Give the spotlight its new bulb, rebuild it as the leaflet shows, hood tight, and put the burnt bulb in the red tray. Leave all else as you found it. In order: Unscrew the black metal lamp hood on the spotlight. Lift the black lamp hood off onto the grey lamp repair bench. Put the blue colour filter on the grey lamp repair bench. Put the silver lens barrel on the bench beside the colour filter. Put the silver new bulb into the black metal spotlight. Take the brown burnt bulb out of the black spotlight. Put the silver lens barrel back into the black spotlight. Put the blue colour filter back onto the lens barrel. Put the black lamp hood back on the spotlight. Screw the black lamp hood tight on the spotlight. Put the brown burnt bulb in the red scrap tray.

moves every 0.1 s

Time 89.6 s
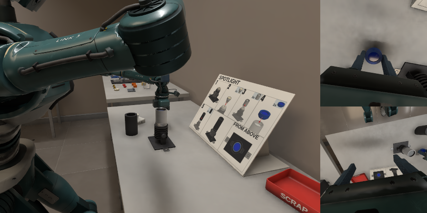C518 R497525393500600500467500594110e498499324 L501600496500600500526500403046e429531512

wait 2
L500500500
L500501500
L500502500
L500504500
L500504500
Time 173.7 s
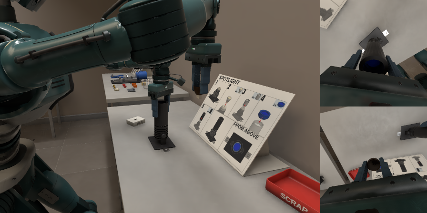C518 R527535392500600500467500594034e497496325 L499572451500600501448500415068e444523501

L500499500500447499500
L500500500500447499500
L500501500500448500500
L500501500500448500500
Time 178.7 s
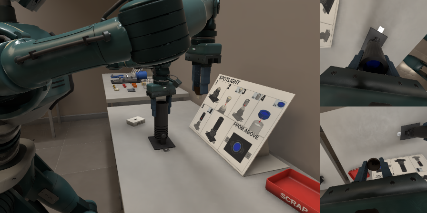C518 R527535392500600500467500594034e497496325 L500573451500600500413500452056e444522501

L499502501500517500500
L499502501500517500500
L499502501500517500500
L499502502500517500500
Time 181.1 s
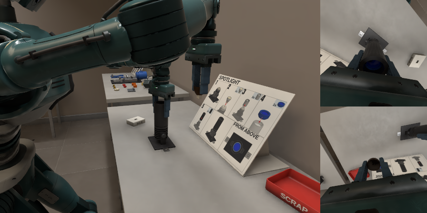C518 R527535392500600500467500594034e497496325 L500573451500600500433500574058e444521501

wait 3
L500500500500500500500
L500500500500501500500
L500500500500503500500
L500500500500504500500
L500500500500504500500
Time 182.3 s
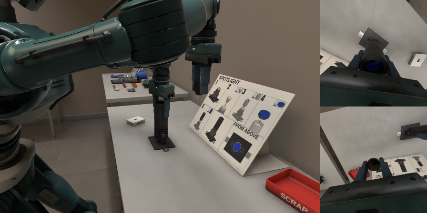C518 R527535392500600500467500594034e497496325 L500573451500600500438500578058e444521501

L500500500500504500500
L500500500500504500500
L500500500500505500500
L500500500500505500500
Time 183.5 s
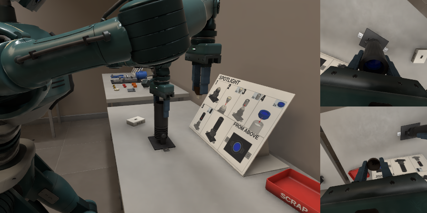C518 R527535392500600500467500594034e497496325 L500573451500600500445500584058e444521501

hold
L500500500500503500526
hold
hold
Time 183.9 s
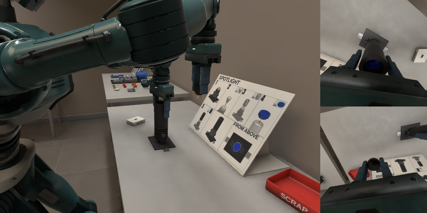C518 R527535392500600500467500594034e497496325 L500573451500600500447500585072e444521501

hold
hold
hold
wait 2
L500491500
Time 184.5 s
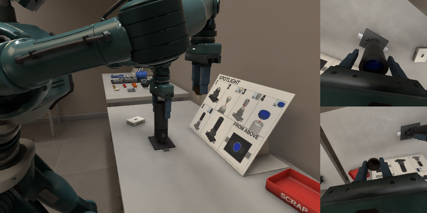C518 R527535392500600500467500594034e497496325 L500573451500600500448500585084e444520501

L499481499
L499475499
L500472500
L500469501
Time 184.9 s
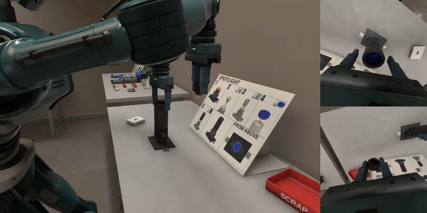C518 R527535392500600500467500594034e497496325 L500563451500600500447500585084e444516501

L499467503
L493468508
L486471514
L479480521
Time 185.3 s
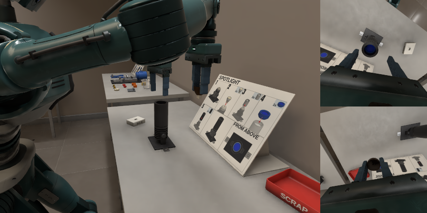C518 R527535392500600500467500594034e497496325 L497549454501600500448500585084e442509504

L475490525e474491524
L474496526e471489524
L475498526e471494522
L477499524
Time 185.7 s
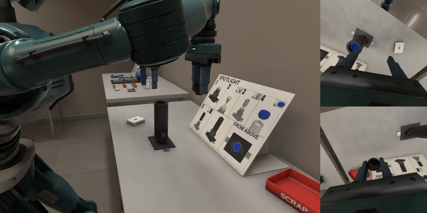C518 R527535392500600500467500594034e497496325 L486546466501600500448501585084e430506514

L478499522
L481499518
L485500514
L492500508
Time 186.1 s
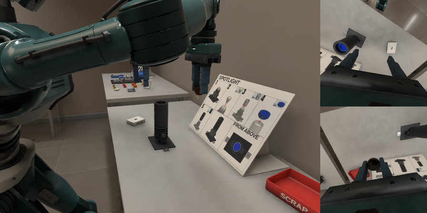C518 R527535392500600500467500594034e497496325 L477546474501600500448500585084e420507520

hold
L500500500
hold
hold
B500497504
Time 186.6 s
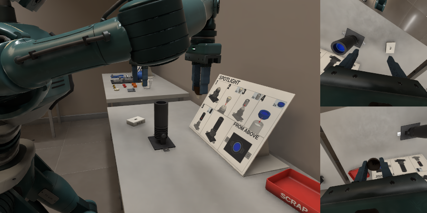C518 R527535392500600500467500594034e497496325 L477546474500600500447500585084e419507520

B500492510
B499487516
B499482522
B499477528
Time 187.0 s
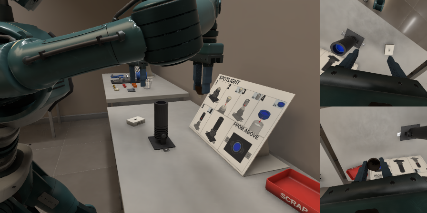C518 R528535394500600500461500592034e502496325 L474546473500600500443500582084e415507516

B500472534
B500469538
B500467541
B500466543
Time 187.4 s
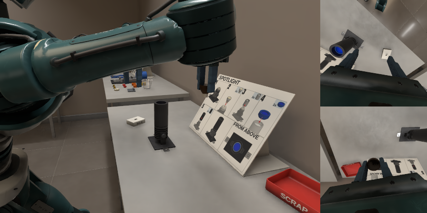C518 R532535397500600500451500587034e513496325 L469546469500600500433500575084e405507506

B500465544
B499464544
B499465543
B500467541
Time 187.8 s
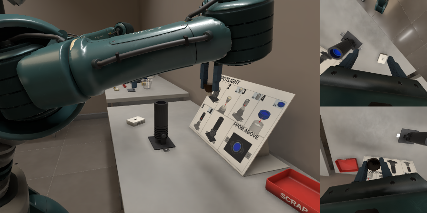C518 R536535401500600500440500580034e527496327 L463545463500600500424500565084e395507492

B500469538
B500472535
B499477530
B499481524
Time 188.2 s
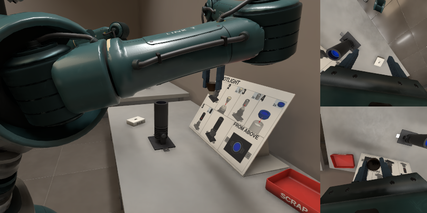C518 R538535404500600500432500573034e537496331 L460545459500600500418500557084e389507480

B499486517
B500491511
hold
hold
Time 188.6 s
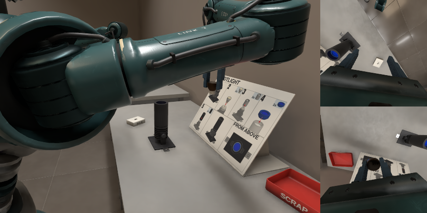C518 R539535405500600500430500571034e541496332 L459546458500600500416500555084e387507475

hold
hold
hold
hold
R506502495
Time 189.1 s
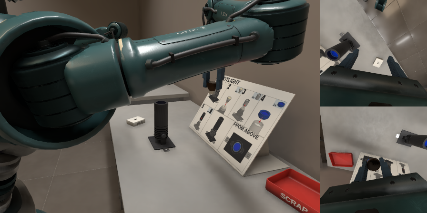C518 R539535405500600500430500571034e541496332 L459546458500600500416500555084e387507476

R513503490500501500500
R517504487500502500500
R518505486
R519505484500501500500
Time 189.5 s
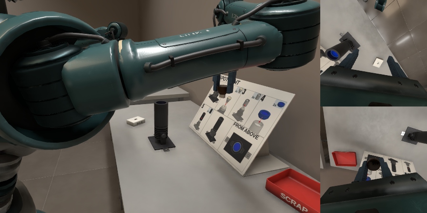C518 R546537399500600500431500572034e542498327 L459546458500600500416500555084e387507475

R521506483500502500500
R523506481500502500500
R524506480500502500500
R525506479500502500500
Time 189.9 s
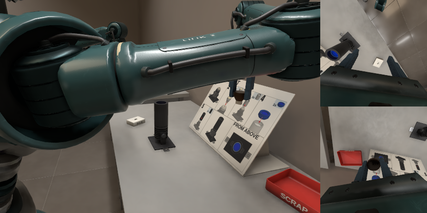C518 R557540391500600500433499575034e543501319 L459546458500600500416500555084e387507476

R527506479499502500500
R528507478499502500500
R528507477500503499500
R529507477500503499500
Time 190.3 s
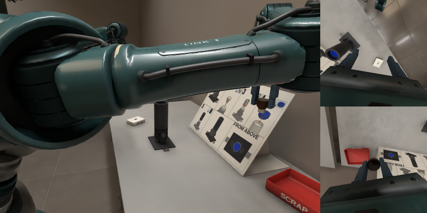C518 R569543381500600500436500577034e543503313 L459546458500600500416500555084e387507476

R530508477500502500500
R531511477500502500500
R530513478500503499500e499503490
R528516479e500504493
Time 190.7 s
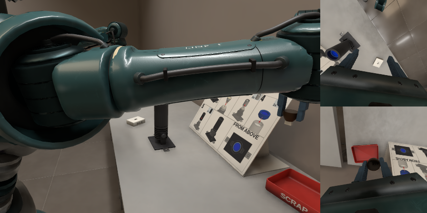C518 R582548371500600500439500579034e543505309 L459545458500600500416500555084e387507476

R526519481500502500500e500505496
R524525485500503500500
R522528489
R519532493500502499500
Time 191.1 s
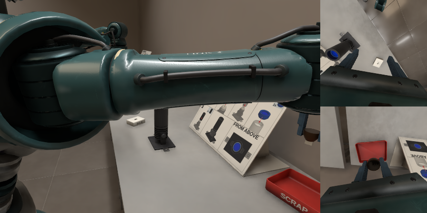C518 R593559365500600500442500581034e543508308 L459546458500600500416500555084e387507476

R516534496500503499500
R512534498
R510533498500502500500
R507533499500502500500
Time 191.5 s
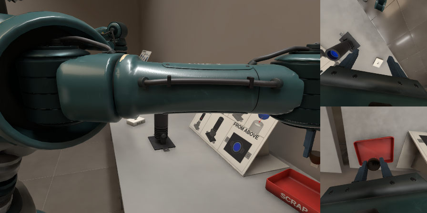C518 R598574364500600500445500583034e544514311 L459546458500600500416500555084e387507476

R504533500500502500500
R502531500500502500500
R501529500500502500500
R500526500500502500500
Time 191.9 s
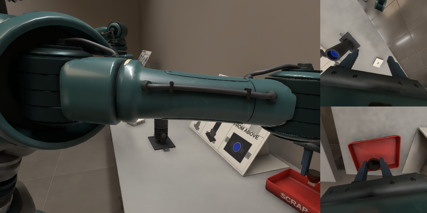C518 R599588364499600500447500585034e544520314 L459546458500600500416500555084e387507475

R500524500
R500521500500501499500
R500518500500501499500
R500511500500501500500
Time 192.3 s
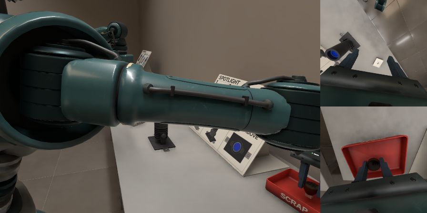C518 R599597364500600499448501586034e543524316 L459546458500600500416500555084e387507475

R500503500
hold
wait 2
R500501500
R500503500
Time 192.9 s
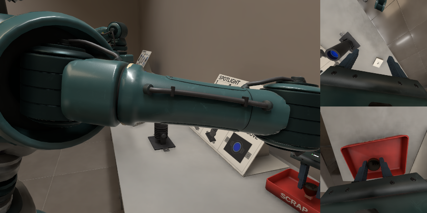C518 R599597364500600500449500586034e543524316 L459546458500600500416500555084e387507475

R499504500
R499504500
R500504499
R500505500
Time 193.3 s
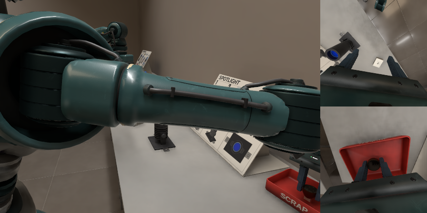C518 R598599364500600500449500586034e543525316 L459546458500600500416500555084e387507475

R500505500
R500505500
R500500500
hold
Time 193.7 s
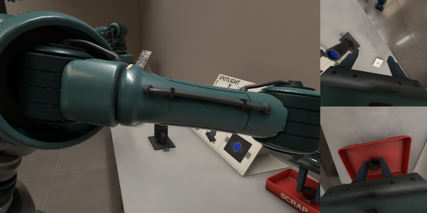C518 R598600364500600500449500586034e543526317 L459545458500600500416500555084e387507475

hold
hold
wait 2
R500500500500500500532
hold
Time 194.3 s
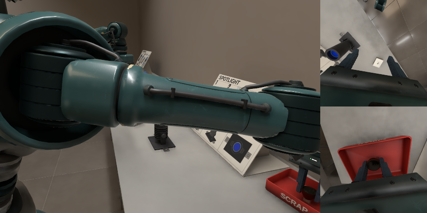C518 R598600364500600500449500586037e543526316 L459546458500600500416500555084e387507475

hold
hold
hold
R500500499
